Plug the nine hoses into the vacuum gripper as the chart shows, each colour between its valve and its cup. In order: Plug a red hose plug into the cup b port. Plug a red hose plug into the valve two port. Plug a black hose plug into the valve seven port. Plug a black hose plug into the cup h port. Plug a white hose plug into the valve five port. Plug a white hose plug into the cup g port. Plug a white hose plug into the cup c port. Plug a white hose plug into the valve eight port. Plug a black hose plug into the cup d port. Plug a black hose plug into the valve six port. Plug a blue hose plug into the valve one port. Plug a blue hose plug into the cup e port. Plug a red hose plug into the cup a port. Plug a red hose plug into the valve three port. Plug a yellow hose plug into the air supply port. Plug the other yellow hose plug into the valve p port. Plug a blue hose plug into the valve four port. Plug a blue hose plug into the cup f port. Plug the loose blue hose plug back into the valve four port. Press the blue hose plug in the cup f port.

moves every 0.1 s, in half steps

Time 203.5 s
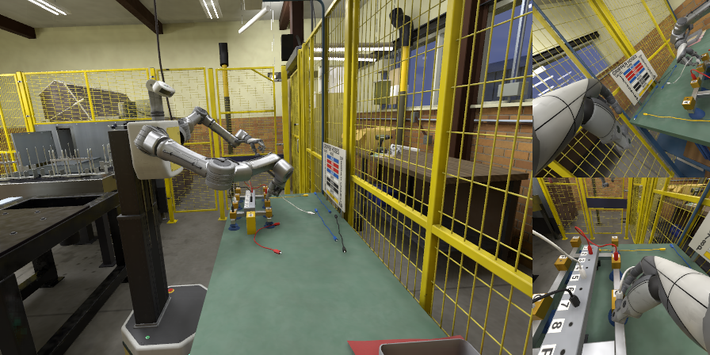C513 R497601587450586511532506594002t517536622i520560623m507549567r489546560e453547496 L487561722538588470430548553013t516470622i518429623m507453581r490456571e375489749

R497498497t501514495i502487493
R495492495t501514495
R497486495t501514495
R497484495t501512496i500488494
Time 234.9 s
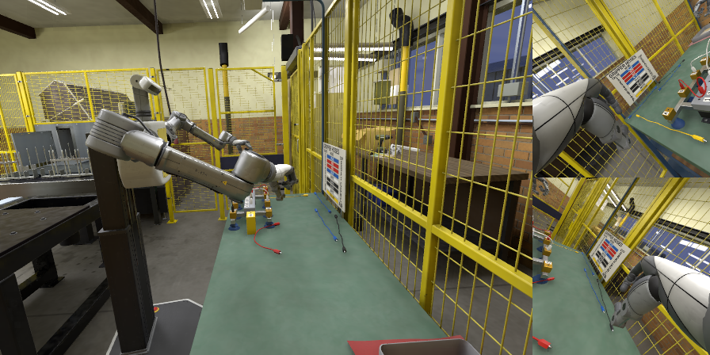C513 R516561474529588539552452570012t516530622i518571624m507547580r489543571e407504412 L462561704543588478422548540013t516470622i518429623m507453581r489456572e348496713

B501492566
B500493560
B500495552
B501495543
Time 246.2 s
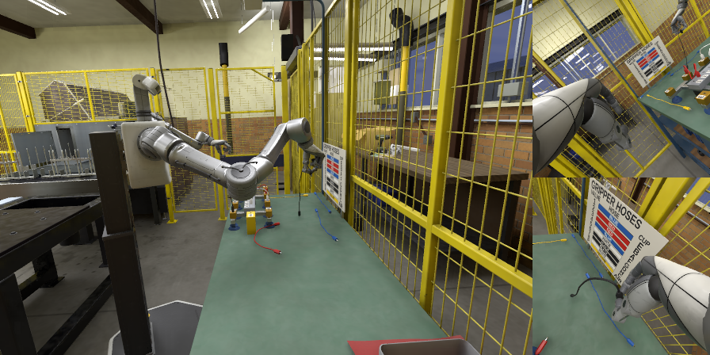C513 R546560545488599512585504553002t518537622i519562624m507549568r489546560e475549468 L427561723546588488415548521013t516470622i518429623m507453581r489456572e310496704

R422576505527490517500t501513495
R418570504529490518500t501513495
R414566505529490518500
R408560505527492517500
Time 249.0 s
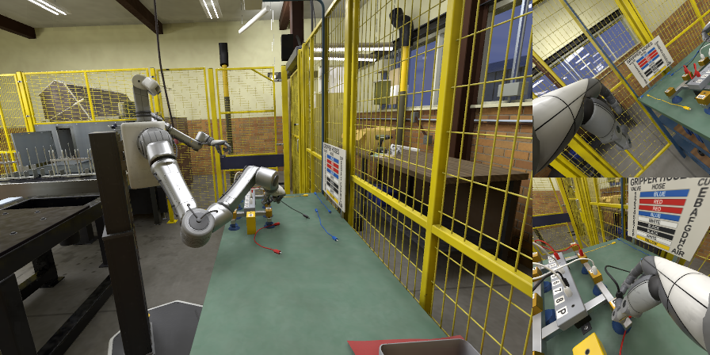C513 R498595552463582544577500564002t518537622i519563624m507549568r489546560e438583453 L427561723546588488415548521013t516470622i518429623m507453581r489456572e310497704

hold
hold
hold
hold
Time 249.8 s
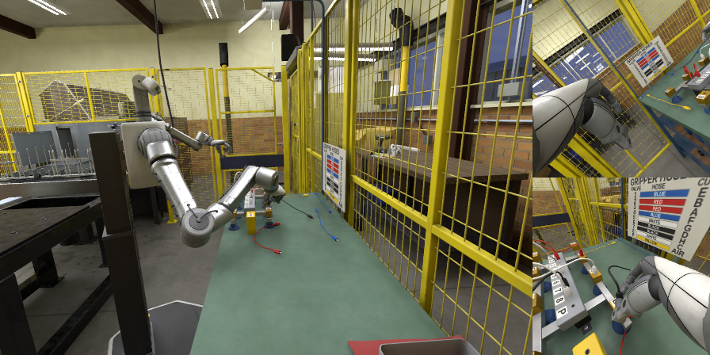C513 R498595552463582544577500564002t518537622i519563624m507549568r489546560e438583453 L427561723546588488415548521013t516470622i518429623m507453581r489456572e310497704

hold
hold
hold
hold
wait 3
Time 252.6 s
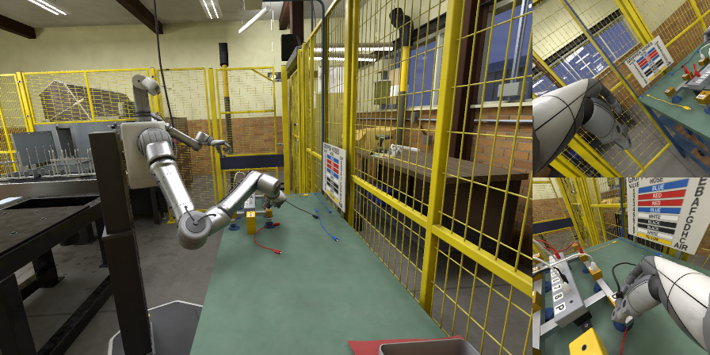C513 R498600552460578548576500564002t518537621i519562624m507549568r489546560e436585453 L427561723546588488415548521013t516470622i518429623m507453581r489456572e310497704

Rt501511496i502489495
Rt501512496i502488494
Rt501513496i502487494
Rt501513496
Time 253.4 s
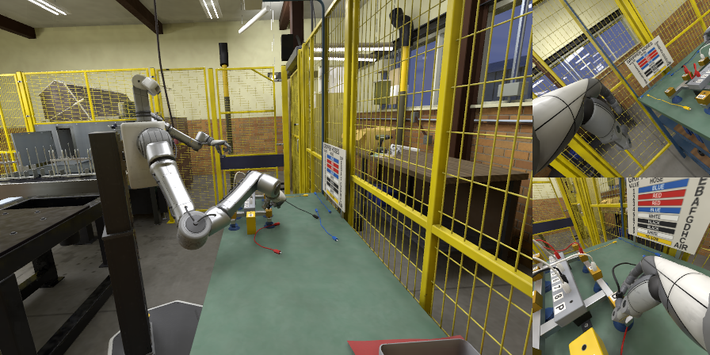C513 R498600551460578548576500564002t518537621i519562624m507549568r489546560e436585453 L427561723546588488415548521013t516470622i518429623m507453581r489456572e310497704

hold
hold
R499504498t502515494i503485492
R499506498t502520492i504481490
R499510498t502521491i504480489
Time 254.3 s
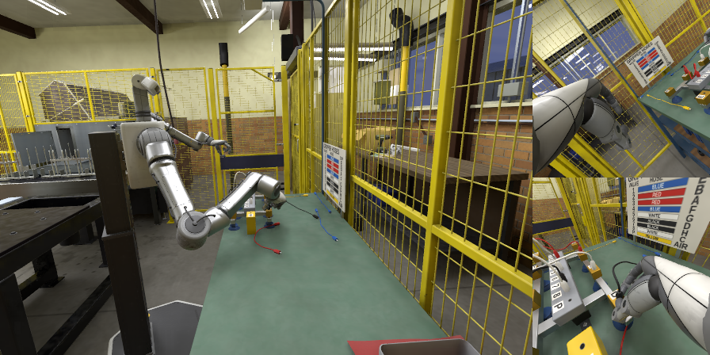C513 R498602551460578548577499564002t518538621i519562623m507549568r489546560e435585453 L427561723547588488415548521013t516470622i518429623m507453581r489456572e310497704

Rt502521492
Rt503521491
Rt503521491
Rt503521491
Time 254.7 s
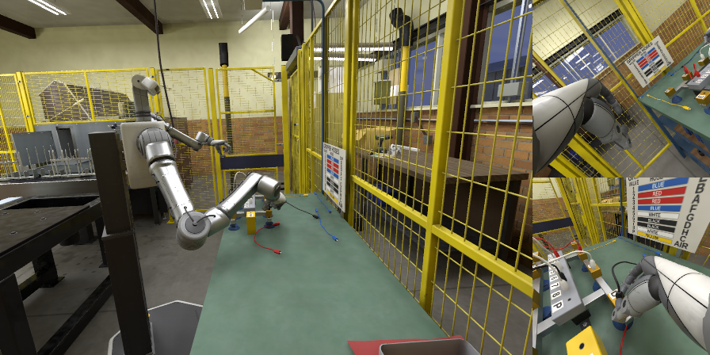C513 R498602551460578548577500564002t518537621i519561623m507549568r489546560e435585453 L427561723547588488415548521013t516470622i518429623m507453581r489456572e310497704

Rt503521491
Rt503521491
Rt503521491
Rt503521491
Rt503521491
Rt502517494i502484492
R499502498t501507498i501494497
R499500498t500499500i501500500
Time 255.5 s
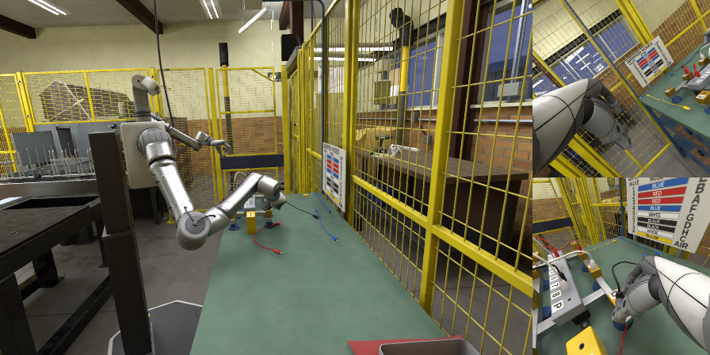C513 R498602551460578548577500564002t518537621i519562623m507549568r489546560e435585453 L427561723547588488415548521013t516470622i518429623m507453581r489456572e310497704

R497498497i501500500
R499496496t500499500i500501500
R505482489t500499500
R514464479t499498500i499502500
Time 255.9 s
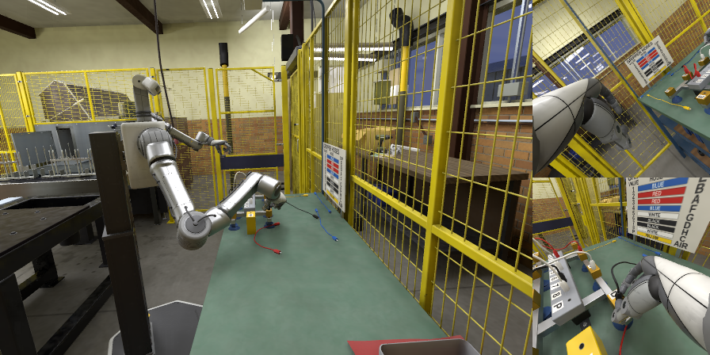C513 R498601551460578548576500564005t517536621i520564624m507549568r489546560e436585452 L427561723546588488415548521013t516470622i518429623m507453581r489456572e310497704

R523442475500500498500t499495500i499507499m500499503r500499503
R527424476500502498500t500499501i499504500m500499506r500499506
R527408484501502496500t499496501i499505500m500500506r500499506
R524396494500502494500t499494500i499506500m500500507r500499506
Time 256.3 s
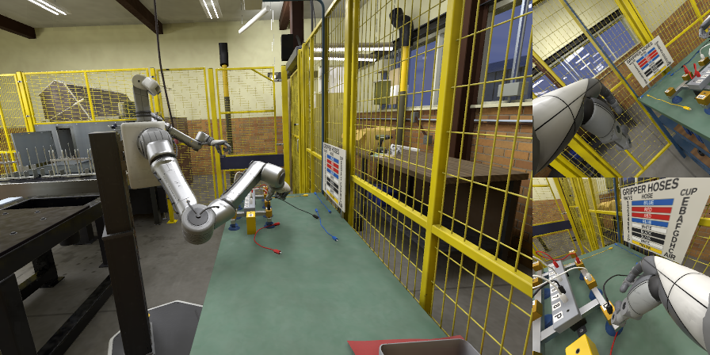C513 R504586547462578549577498564010t517532622i518569624m507548573r489545566e442577449 L427561723546588488415548521013t516470622i518429623m507453581r489456572e310497704

R524394504501504490500t499490500i499509500m500499506r500498505e546464506
R523398508502508484500t498489500i498510500e541470510
R524420510500510475500t498489504i499510502m499499502e530482514
R526442511500508469500t497489507i499510506r500500501
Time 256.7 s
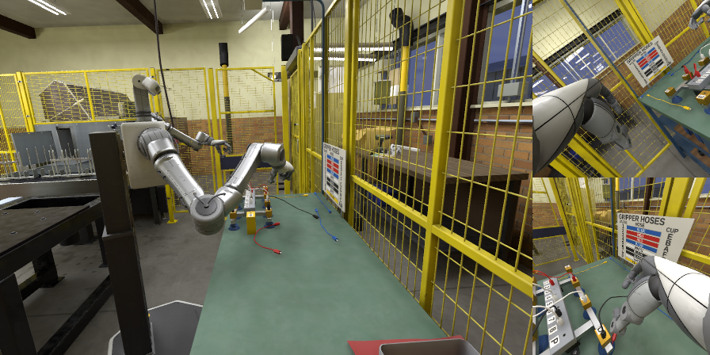C513 R510566548474583550579489560029t514519623i516581624m507547579r489543571e450571450 L427561723546588488415548521013t516470622i518429623m507453581r489456572e310496704

R526468513499506465500t497486509i500510508m500500501
R526486513499504463500t497488507i500506507
R524498512497500462500t499495504i500505505
R522506512497496462500t500500501
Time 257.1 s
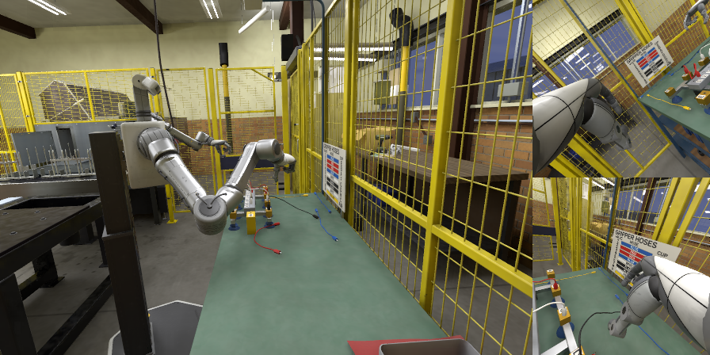C513 R516562551494587550577472558048t511505633i516592633m507547580r489543571e450573453 L427561723546588488415548521013t516470622i518429623m507453581r489456572e310496704

R520510511497492462500t500501500
R520514509495490462500t501503498i500498499
R522514510495488464500t502508493i500495495
R524514510494486466500t503511489i500492491
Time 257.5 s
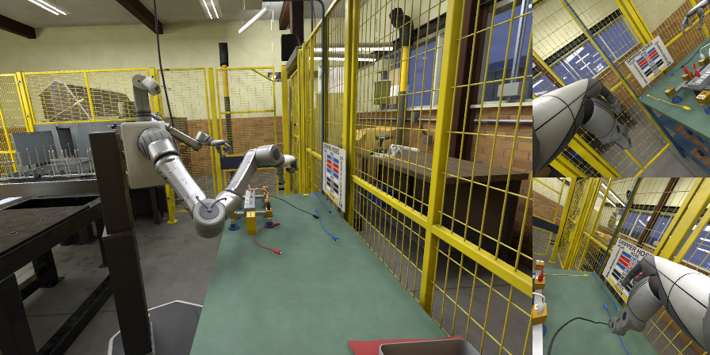C513 R522565554517587547560453565042t512511631i516591633m507547580r489543571e449576455 L427561723546588488415548521013t516470622i518429623m507453581r489456572e310496704

R524514510494486466500t503511491i501491490
R522514510494484467500t502510495i501491494
R522514510493482469500t501507499i501491498
R522512510491478469500i501490500
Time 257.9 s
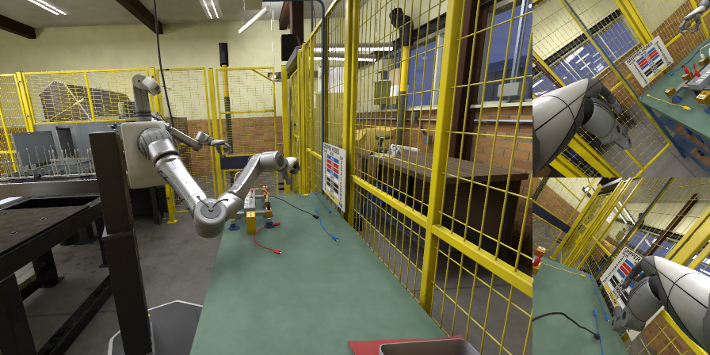C513 R528568556532583545540445573022t515524622i517578623m507547580r489543571e449575455 L427561723546588488415548521013t516470622i518429623m507453581r489456572e310496704

R522512510491478471500t500502500i500495500
R523514508490476473500t500503500i500496500
R525512508488476472500t501505500
R525512508488476474500
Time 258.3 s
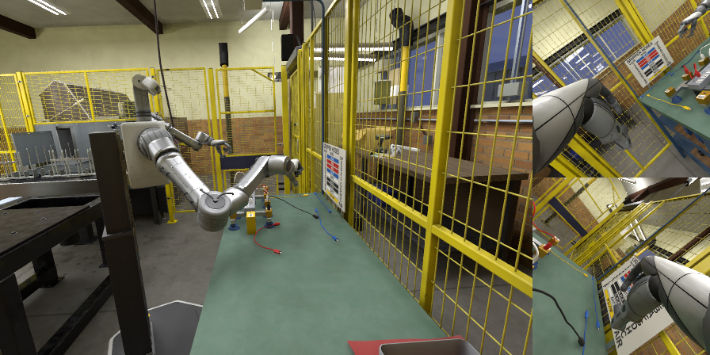C513 R533571559541579545515445582016t516528622i518572624m507547580r489543571e454568452 L427561723546588488415548521013t516470622i518429623m507453581r489456572e310496704

R525512508488474476500t500501500i500498500
R527512509485474478500t500504499i501494498m500500498r500500498
R527512509483474479500t500501500i500499500m499500500r500501500
R527512509480472482500i500502500m500500501r500500501
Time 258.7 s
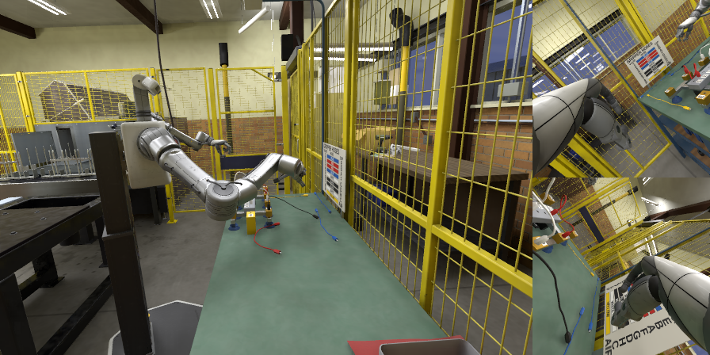C513 R539574561546577545490454588010t517531622i518568623m507547579r489544570e461560454 L427561723546588488415548521013t516470622i518429623m507453581r489456572e310496704

R527516509480472482500r500500501
R528520511479474484500
R530526514477474486500
R531532514477474486500
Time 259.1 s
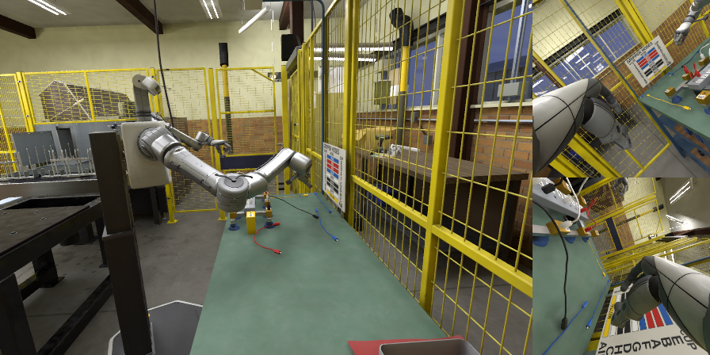C513 R545578564546578543471468590012t516531622i518571623m507547580r489544571e469556462 L427561723546588488415548521013t516470622i518429623m507453581r489456572e310496704

R533548515474474487500
R537562516474476489500
R539574518475480492500
R537582518477484494500
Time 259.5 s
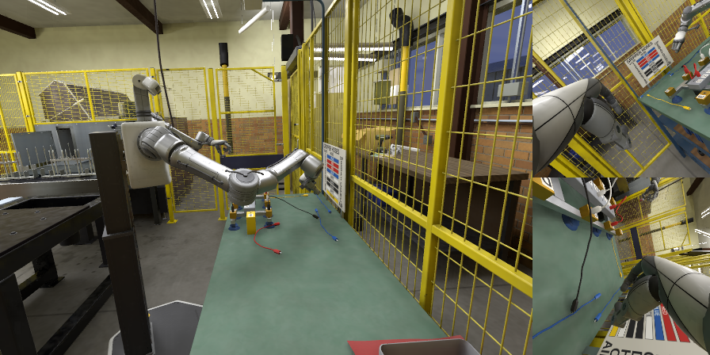C513 R552590567546581538452487587012t516531622i518571623m507547580r489544571e477556476 L427561723546588488415548521013t516470622i518429623m507453581r489456572e310496704

R530574514481488495500
R522556510485492494500
R512530503491496496500
hold
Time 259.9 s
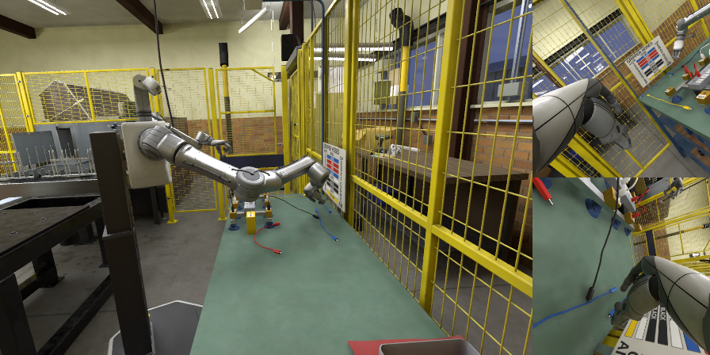C513 R559605570545583531444499583012t516531622i518571623m507547580r489544571e480556488 L427561723546588488415548521013t516470622i518429623m507453581r489456572e310496703

hold
R499496498
R500498498500502500500
R500504500500508502500
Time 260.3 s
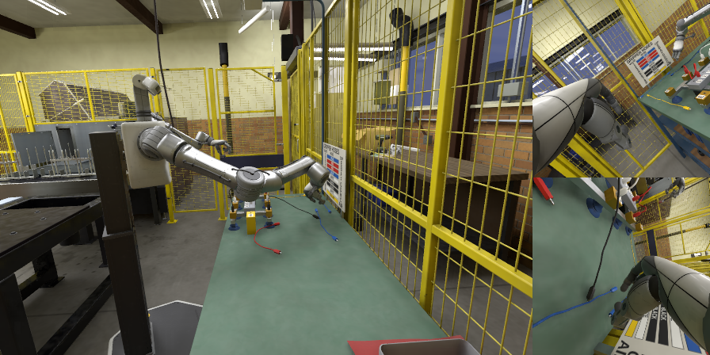C513 R559604570546583531444500583012t516531622i518571623m507547580r489544571e480556488 L427561723546588488415548521013t516470622i518429623m507453581r489456572e310496703

R500510500499518504500
R499514498499526504500
R499516496499530504500
R497520497501532504500
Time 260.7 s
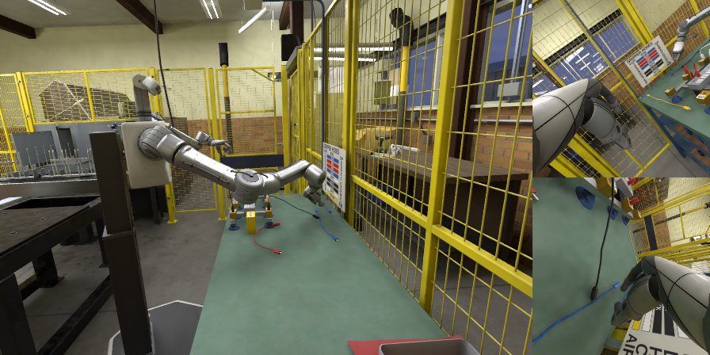C513 R559608570547585522459500591012t516531622i518571623m507547580r489544571e478559486 L427561723546588488415548521013t516470622i518429623m507453581r489456572e310496703

R498520500500536506500
R498524500499538506500
R500524498499538506500
R500524498499538506500
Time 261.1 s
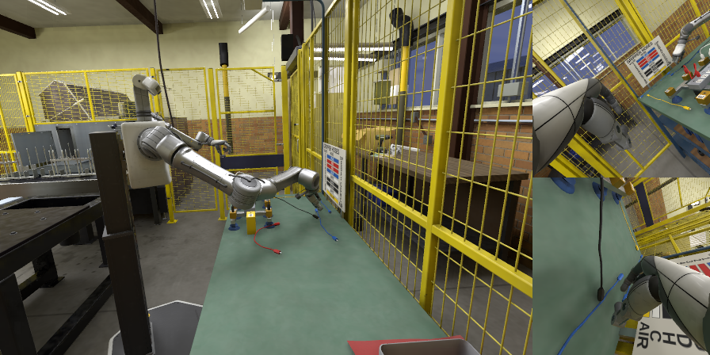C513 R559613569547588508484499599012t516531622i518571623m507547580r489544571e475563485 L427561723546588488415548521013t516470622i518429623m507453581r489456572e310496704

R499524498499536504500
R496522499499532504500
R496522499499528504500
R496522499500524502500
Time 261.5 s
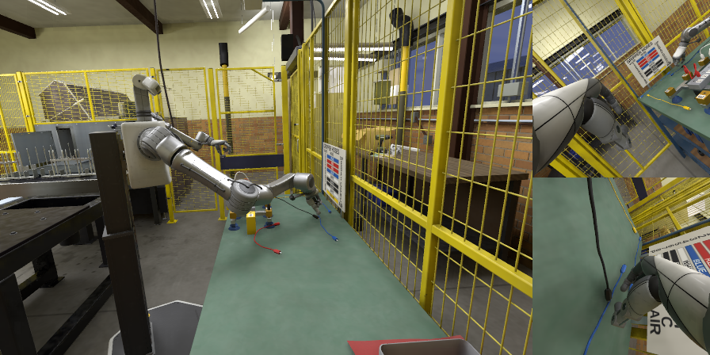C513 R559618569544590497508500600012t516531622i518571623m507547580r489544571e473569487 L427561723546588488415548521013t516470622i518429623m507453581r489456572e310496704

R492524498500518502500
R488524499500510500500
R488522499
R492512498
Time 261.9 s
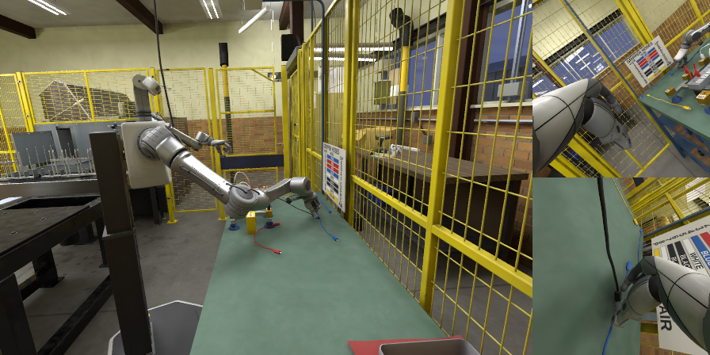C513 R557623569543590493517500599012t516531622i518571623m507547580r489544571e470573488 L427561723546588488415548521013t516470622i518429623m507453581r489456572e310496704

R496504499500500500500
hold
R499498498t500501500i500499500
Rt501504500i500496500
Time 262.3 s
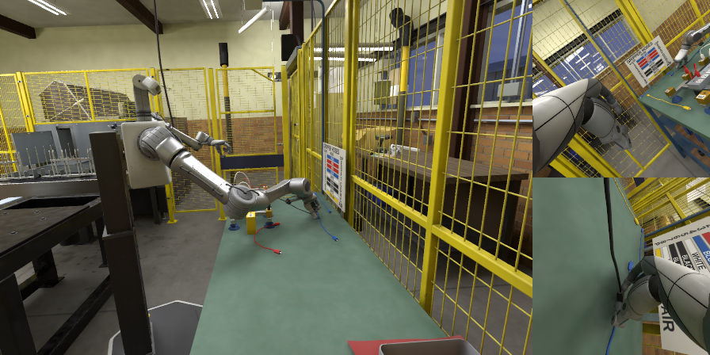C513 R557623569543590493517500599012t516531622i518571623m507547580r489544571e470574488 L427561723546588488415548521013t516470622i518429623m507453581r489456572e310496704

hold
Rt501505500i501496500
Rt501504500i501496500
Rt500504500i500496500
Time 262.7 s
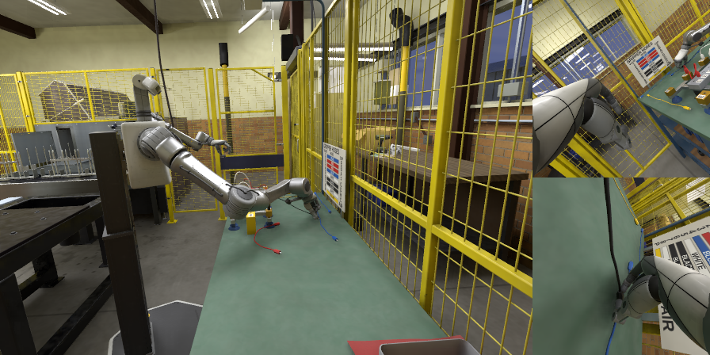C513 R557623569543590493517500599004t517536622i519566623m507547580r489544571e470574488 L427561723546588488415548521013t516470622i518429623m507453581r489456572e310496704

Rt501504500i500496500
Rt501504500i500496500
Rt500501500i500499500
Rt500504499i501496498m500500498r500500498
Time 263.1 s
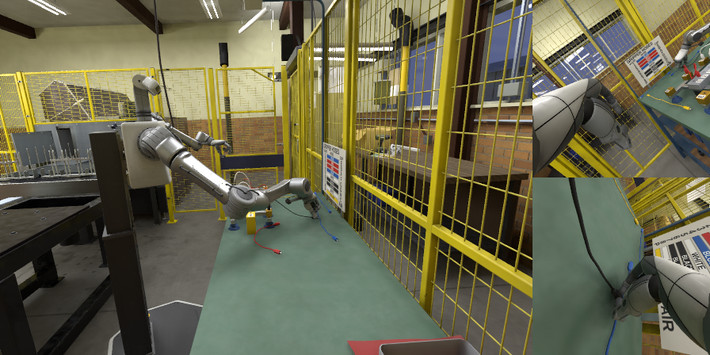C513 R557623569543590493517500599000t518539622i519564624m507547580r489544571e470574488 L427561723546588488415548521013t516470622i518429623m507453581r489456572e310496704

Rt501508497i502492496m500500496r500500497
Rt501509496i502491495r500500497
Rt501511496i501490496m500500497r500500497
Rt501511496m500500497r500500497
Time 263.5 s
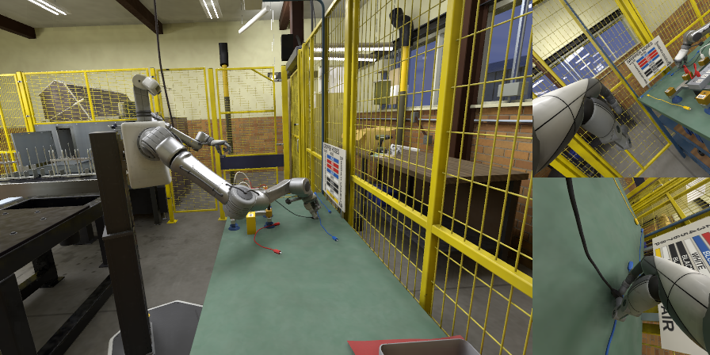C513 R557623569543590493517500599000t518539622i519563623m507547576r489544568e470574488 L427561723546588488415548521013t516470622i518429623m507453581r489456572e310496704

Rt501511496m500500497r500500497
R499498498t501511496i502490495m500500497r500500497
R500494498t501511496m500500497r500501497
R500484498t501512495i502488494m500500497r500501497
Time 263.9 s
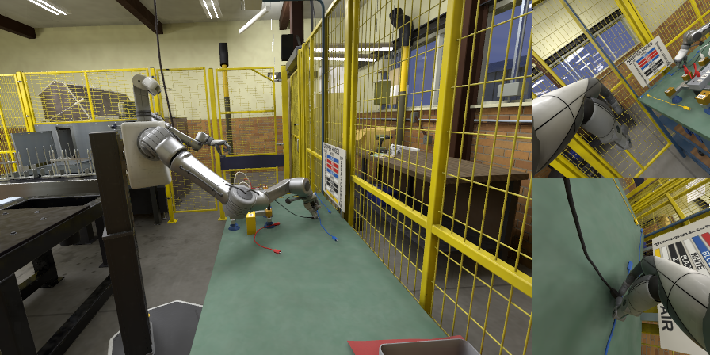C513 R557623569543590493517500599000t518540622i519562624m507547572r489544564e470573488 L427561723546588488415548521013t516470622i518429623m507453581r489456572e310496704

R500470498t501513495m500500497
R499456496t501512496i502489495m500501497r500501498
R499450496t500509497i501492497
R499498498t499497502i499503503m500500508r500499507
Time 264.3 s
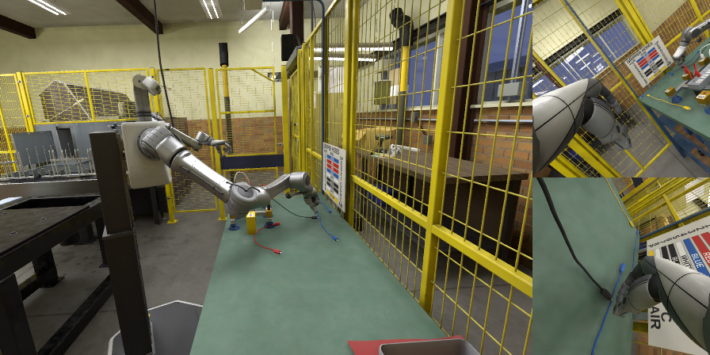C513 R557615569543590493517500599000t519546621i520557622m507548568r489545561e471571486 L427561723546588488415548521013t516470622i518429623m507453581r489456572e310496704

Rt500500501i500500502m499499512r500498510
Rt500499501i500501501
Rt500506498i501494497m500501502r500500502
Rt501511495i502489494m500500497r500500497
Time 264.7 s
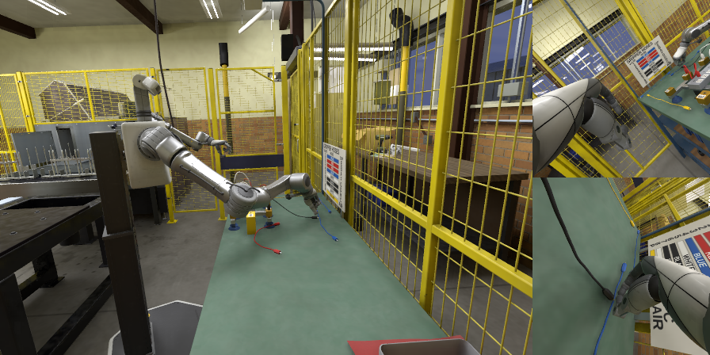C513 R557618569543590493517500599000t519545622i520558623m507547579r489543570e471571487 L427561723546588488415548521013t516470622i518429623m507453581r489456572e310496704

Rt501513494i502487493
R499492498500492498500t501509496i502491495
R499486498501478496500t499498499i500501498m500500501r500500502
R500480498501468494500t498488501i499511501m500500502r500500504
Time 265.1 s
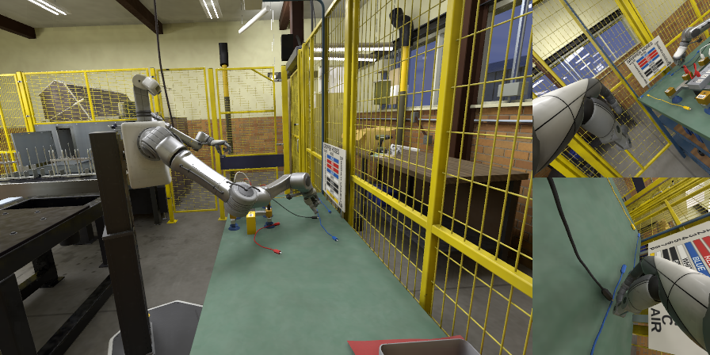C513 R557617569545589496510500600000t519545621i520557622m507546577r489543568e472570486 L427561723546588488415548521013t516470622i518429623m507453581r489456572e310496704

R501478496501464494500t498485501i498514501m500500502
R501478496501464494500m500500502
R503476497503466495500m500501502
R501478496503466495500
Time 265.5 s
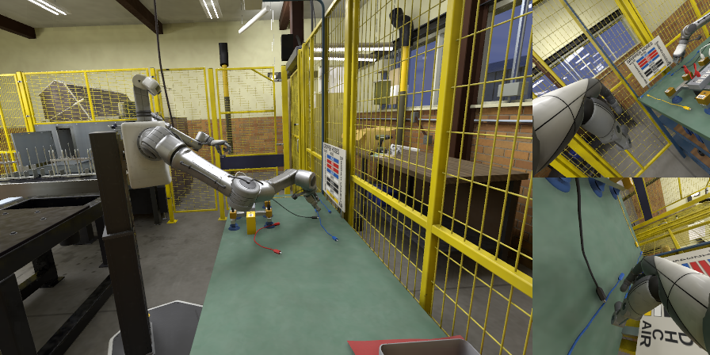C513 R558612570548587508485499599012t516531622i518571623m507547579r489543571e475563483 L427561723546588488415548521013t516470622i518429623m507453581r489456572e310496704

R503476497501464494500
R501476496501464496500
R501478496501466496500
R500478498501466494500
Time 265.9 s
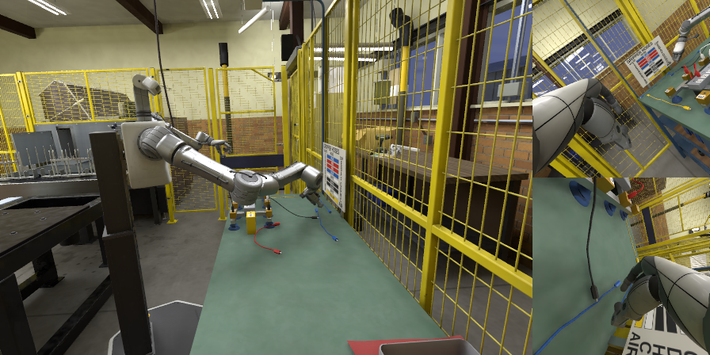C513 R558608570548585522460499592013t516530622i518571623m507547580r489543571e478558484 L427561723546588488415548521013t516470622i518429623m507453581r489456572e310496704

R502478499501466494500
R501482496501474496500
R499492498
hold
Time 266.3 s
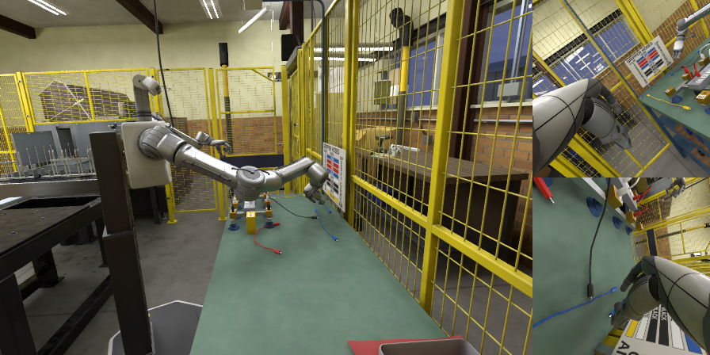C513 R559605570546583531444500583013t516530622i518571623m507547580r489543571e480556487 L427561723546588488415548521013t516470622i518429623m507453581r489456572e310496704

R499498498500500502500
hold
hold
hold
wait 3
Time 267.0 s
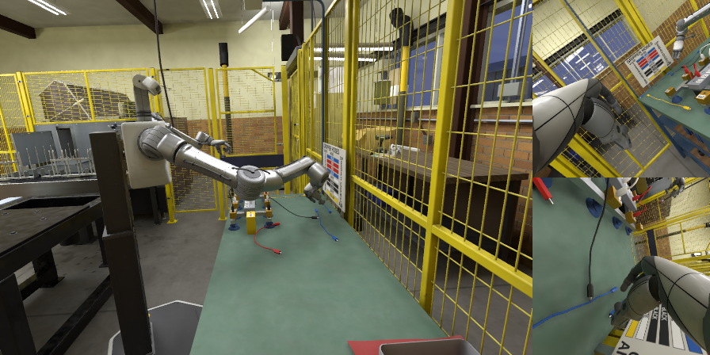C513 R559605570546584531444500583013t516530622i518571623m507547580r489543571e480555487 L427561723546588488415548521013t516470622i518429623m507453581r489456572e310496703

hold
R499472496
R499442496
R499418498
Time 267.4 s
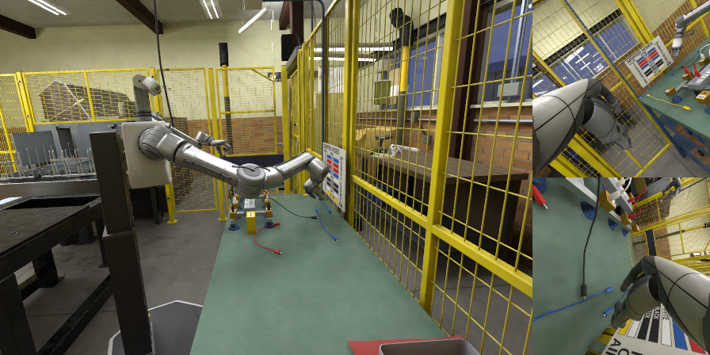C513 R559599570546583531444500583013t516530622i518571623m507547580r489543571e481553486 L427561723546588488415548521013t516470622i518429623m507453581r489456572e310496703

R497408497
R499402498
R500402498e516448496
R500402498
